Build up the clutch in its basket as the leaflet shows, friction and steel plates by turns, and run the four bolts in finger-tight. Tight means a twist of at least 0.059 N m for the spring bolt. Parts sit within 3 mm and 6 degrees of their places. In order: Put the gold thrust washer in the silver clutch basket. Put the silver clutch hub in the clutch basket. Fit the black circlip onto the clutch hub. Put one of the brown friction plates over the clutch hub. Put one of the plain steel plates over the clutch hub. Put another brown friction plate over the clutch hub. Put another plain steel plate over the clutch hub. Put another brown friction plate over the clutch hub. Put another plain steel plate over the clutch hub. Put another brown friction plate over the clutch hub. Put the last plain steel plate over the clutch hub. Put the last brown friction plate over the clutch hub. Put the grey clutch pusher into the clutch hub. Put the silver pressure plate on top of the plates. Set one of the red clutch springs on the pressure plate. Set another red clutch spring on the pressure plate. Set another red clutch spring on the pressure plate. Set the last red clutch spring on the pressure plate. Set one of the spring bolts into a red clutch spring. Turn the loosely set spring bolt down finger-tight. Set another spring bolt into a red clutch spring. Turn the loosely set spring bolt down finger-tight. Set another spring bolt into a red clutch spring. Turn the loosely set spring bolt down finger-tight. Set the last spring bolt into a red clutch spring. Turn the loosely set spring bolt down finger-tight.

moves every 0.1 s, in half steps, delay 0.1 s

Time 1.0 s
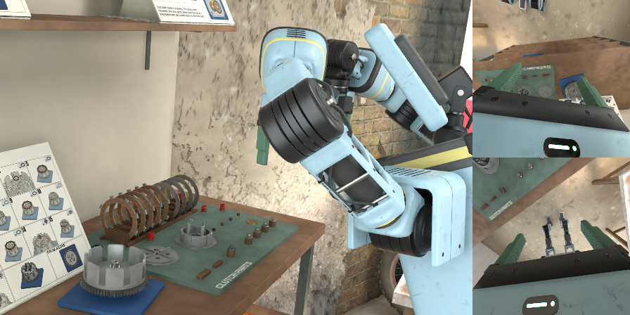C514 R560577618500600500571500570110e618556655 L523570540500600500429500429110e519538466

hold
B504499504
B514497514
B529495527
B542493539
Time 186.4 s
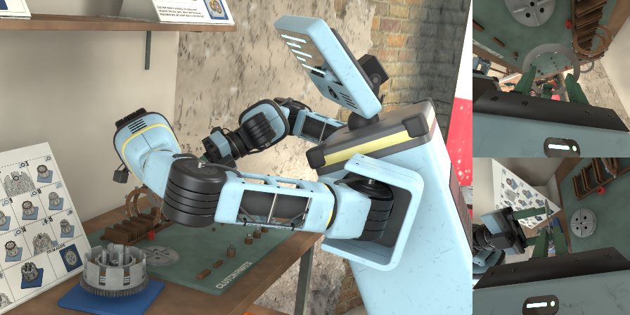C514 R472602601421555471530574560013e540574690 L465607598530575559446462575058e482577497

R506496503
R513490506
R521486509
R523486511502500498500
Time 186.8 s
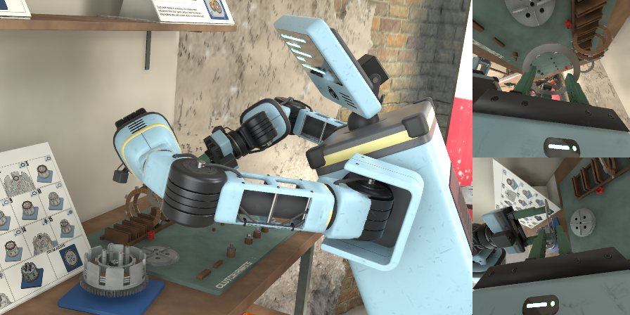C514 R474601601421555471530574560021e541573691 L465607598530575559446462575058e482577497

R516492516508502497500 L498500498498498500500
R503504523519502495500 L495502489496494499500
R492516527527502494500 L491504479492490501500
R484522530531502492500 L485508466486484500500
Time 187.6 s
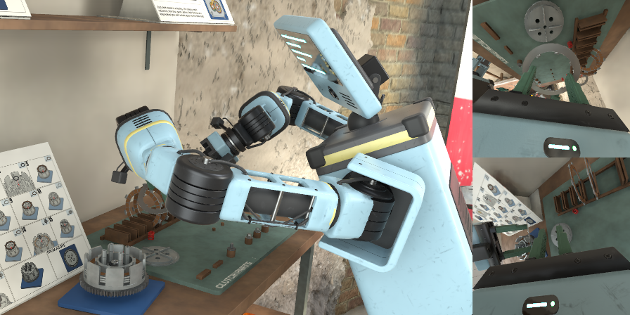C514 R473605612426567493537550579021e541565688 L461609588521583552435472570058e485573492

R481524534534502491500 L475510446477476503500
R479522533534502491500 L477510446475476503500
R479524533534504491500 L477514446476476501500
R477520533534504491500 L477508448478476501500
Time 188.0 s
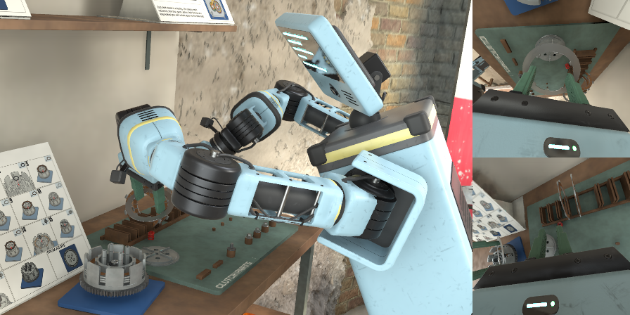C514 R468610620431571512541526587021e539561683 L456611576511591539423483561058e487570488

R477524531529504492500 L479510447478476501500
R476526527523502495500 L479508447478476501500
R474528525515502496500 L479510447476476501500
R473530520508500497500 L479510447477476503500
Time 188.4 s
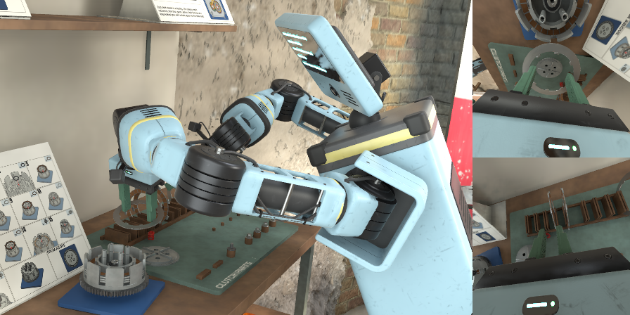C514 R463615626435571529544504590021e536560676 L451613565505597525413492548058e489568485

R476528515 L480514445477478503500
R483520508 L480518445480480501500e505492495
R489512505 L481522447482482499500
L485524451484484500500
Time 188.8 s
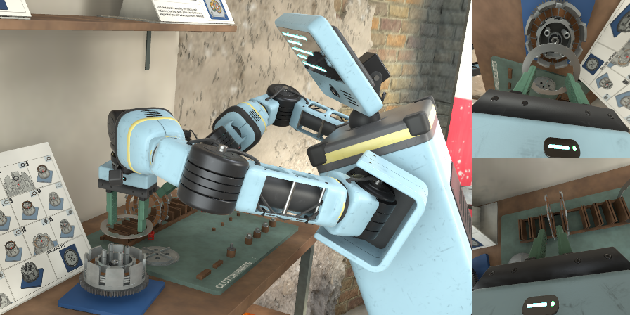C514 R458620630436570531544500590021e534564675 L447617553501600509406498533058e490566484

L488530460488488500500
L491530477494492501500
L495528489496496501500
L501526496
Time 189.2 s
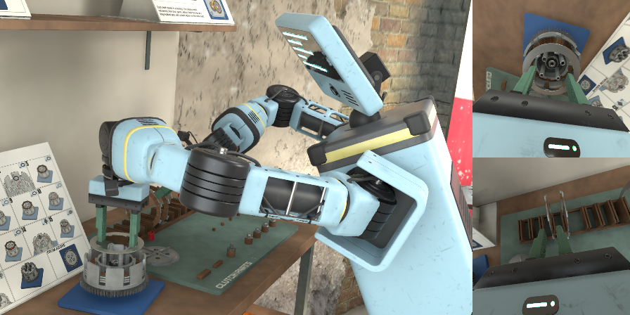C514 R458621630436570531544500590021e534564675 L444623545500600501403500524058e490568482

L502524498
L500518500
L500508500
hold
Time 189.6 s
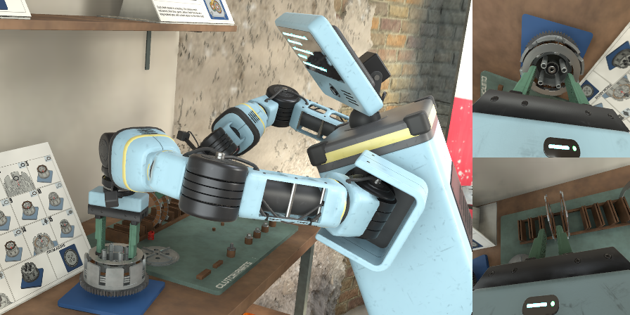C514 R458621630436570531544500590021e534564675 L444628544500600500403500524058e490570482

hold
L500500500
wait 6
R498502500
R496506501
R492510503 L500502502
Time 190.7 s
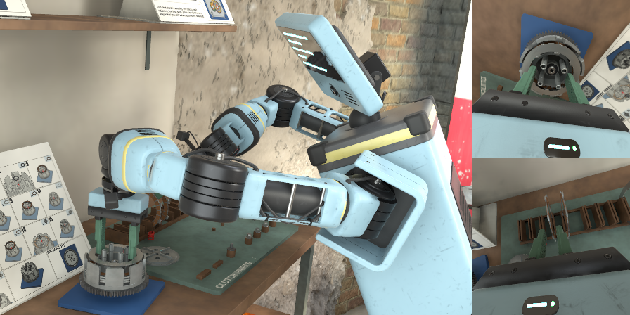C514 R457621630436570531544500590021e534564675 L444628544500600500403500524058e490570482

R489512505500500500496 L500504502500498500500
R489512505 L498504500
R489514505500500500497 L498504500
R489514505 L500506500
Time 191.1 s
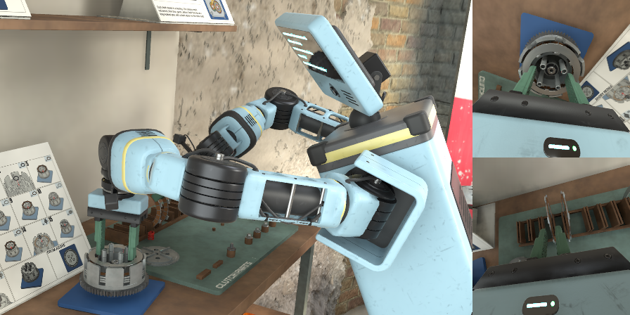C514 R455624631436570531544500590014e533566675 L444629544500600500403500523058e490570482

R487512506 L500506500
R489510505 L500506500
R493508503 L500504500
hold
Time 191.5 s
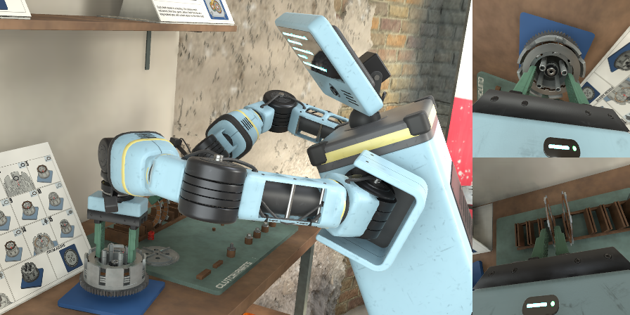C514 R453627632436570531544500590014e532568674 L444630544500600500403500523058e490571482

R500500502
R500500502500500500486
hold
R500500500
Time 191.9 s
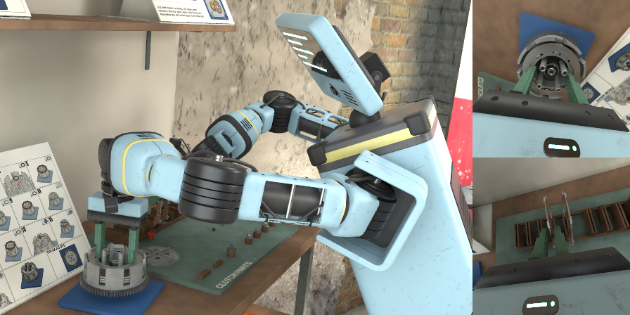C514 R453627632436570531544500590006e532568674 L444630544500600500403500523058e490571482

hold
hold
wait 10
L500500500500502500492
hold
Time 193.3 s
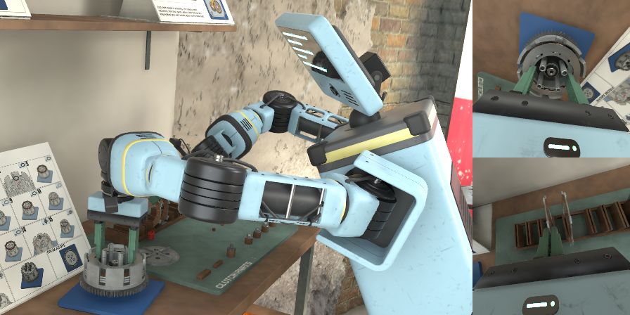C514 R453627632436570532544500590002e532568674 L444630544500600500403500523058e490571482

L500500500500500500500
hold
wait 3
L500500500500500500505
hold
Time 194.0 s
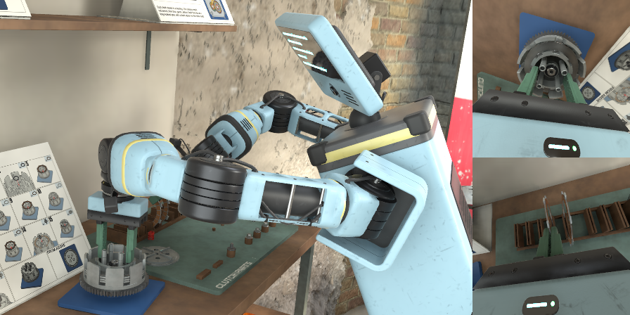C514 R453627632436570532544500590002e532568674 L444630544500600500403500524050e490571482

hold
L500500500500500500497
R500498500
R500494500 L500496498
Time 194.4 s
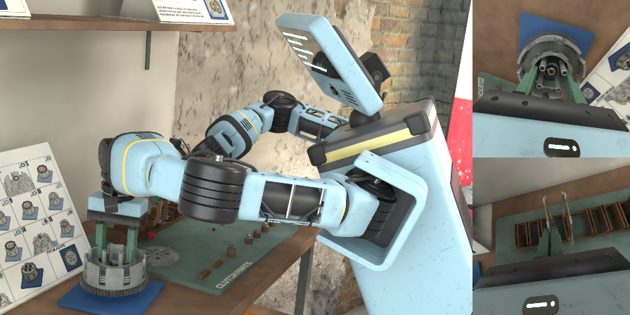C514 R453627632436570532544500590002e532568674 L444630544500600500403500524052e490571482

R500488500 L500490498
R502482498 L500482500
R503476496 L500474502
R507468495 L502466502
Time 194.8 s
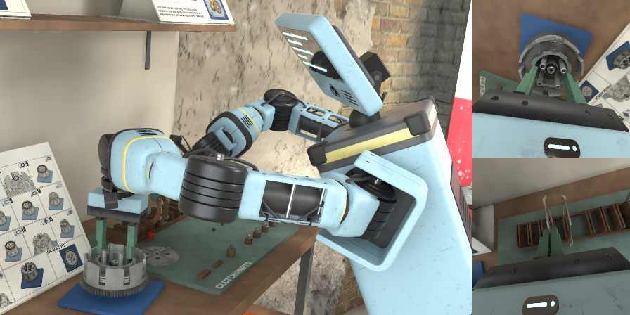C514 R453624632436570532544500590002e533567675 L444627544500600500403500524052e490570482

R511462493 L503462507504504501500
R518454490 L506462517510510499500
R526450486496500501500 L508466527514514498500e504488501
R535448479494500501500e515466506 L511472538518520499500
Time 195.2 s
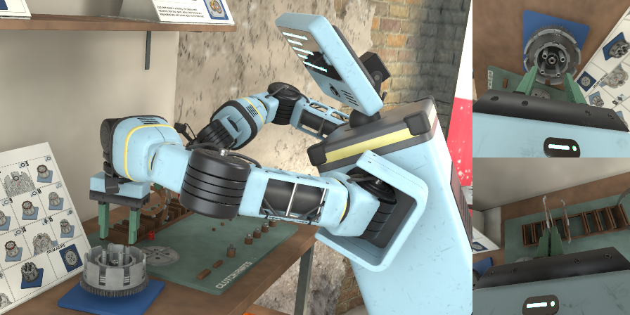C514 R456615630436570531544500590002e534562675 L445619547500600505404499528052e491568482

R544448472492500501500 L514472544520524499500
R550444463487500504500 L513470548524524499500
R550460461483498504500 L516478547522524499500
R540466461481498505500 L516474547524524499500
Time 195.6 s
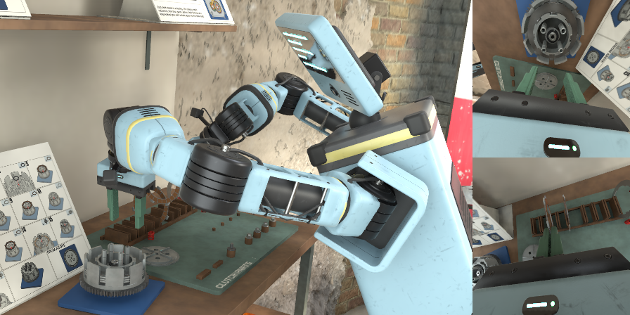C514 R466604623434571525544509590002e538555677 L448613556503598520410494544052e491566483

R527478463477498507500 L516474547524524499503
R515492466471498508500 L514472546524524499500
R507500467469496508500 L514472546523524497500
R502504470469496508500 L514474546523524497495
